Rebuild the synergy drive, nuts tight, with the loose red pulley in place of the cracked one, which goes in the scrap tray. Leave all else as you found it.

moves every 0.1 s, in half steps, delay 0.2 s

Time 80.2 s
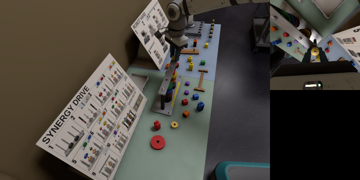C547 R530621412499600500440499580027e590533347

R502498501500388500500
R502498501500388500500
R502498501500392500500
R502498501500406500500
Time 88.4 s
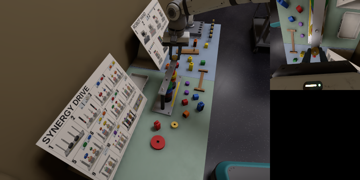C547 R530621412500600500400500500027e590534347

R500498500500468500500
hold
hold
hold
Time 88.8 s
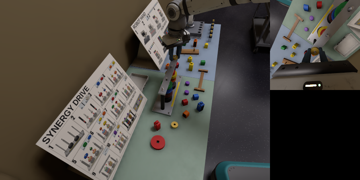C547 R530621412500600501407500463027e590534347

hold
hold
R500496500
hold
hold
R500496500500500500510
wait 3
R503500499
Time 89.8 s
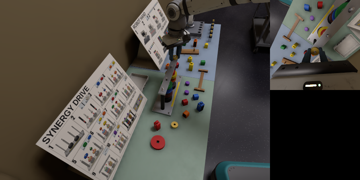C547 R530620412499600501407500463036e590533347

hold
R501500498500516500500
R500500500500540500500
R500500500500570500500
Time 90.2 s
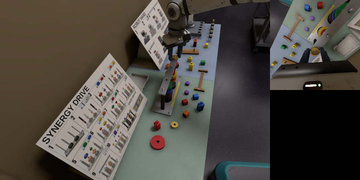C547 R531620412500600501406500466037e590533346

R500500500500598500500
R500500500500614500500
R500500500500620500500
R500500500500622500500
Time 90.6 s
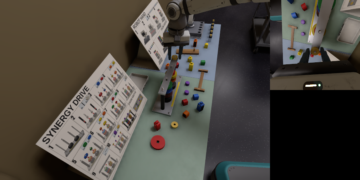C547 R530621412499600500404499526037e590533347

R500498500500622500500
R500498500500622500500
R500500500500620500500
R502500501500620500500
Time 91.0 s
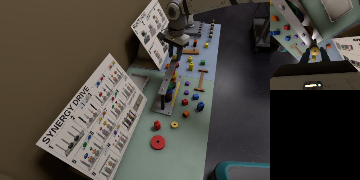C547 R530620412499600500455499589037e590533347

R500500500500622500500
R500498500500622500500
R500500500500622500500
R500500500500620500500
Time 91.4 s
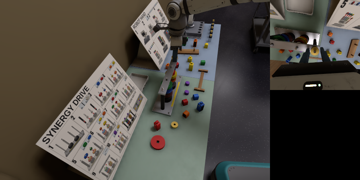C547 R530621412499600500536500593037e590533347

R500500500500620500500
R501500498500622500500
R501500498500622500500
R500498500499622502500
